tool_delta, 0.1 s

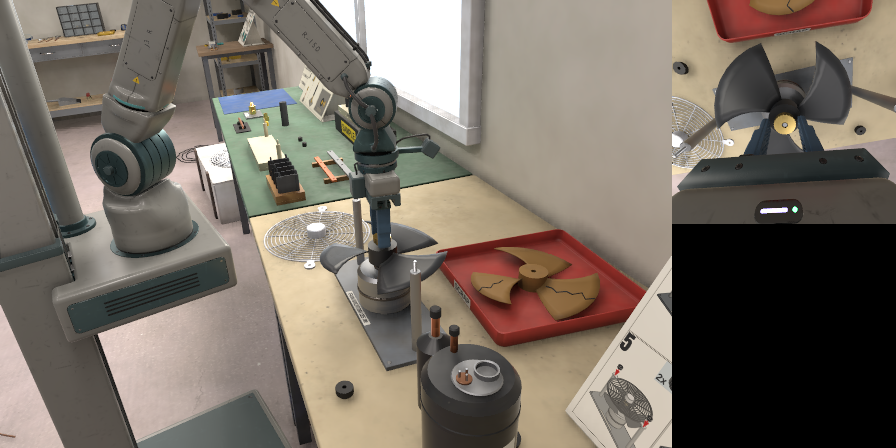R 41 415 792, 0 100 0, 15 0 -99, 39. Camera 560, -4 44 90, 100 8 0

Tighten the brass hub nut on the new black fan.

R500500500500500436500
